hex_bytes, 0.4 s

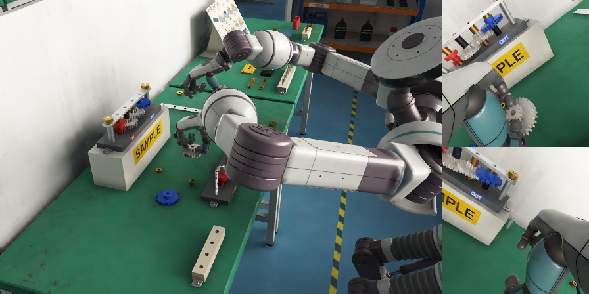R -75 722 1437, -7 100 2, -95 -7 30, 34, tips 24 21 138, 23 96 140, 9 54 92. L -98 799 1205, -5 100 2, 92 5 -39, 15, tips 24 -33 134, 26 -81 136, 8 -56 79. Base. Camera 877, 0 55 84, 100 0 0

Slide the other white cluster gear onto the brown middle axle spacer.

800800800800800800B6E8008008008008008008008008008D0AC95CD801846B0EFFF7FF7DB80180281F7F6800800800800800800
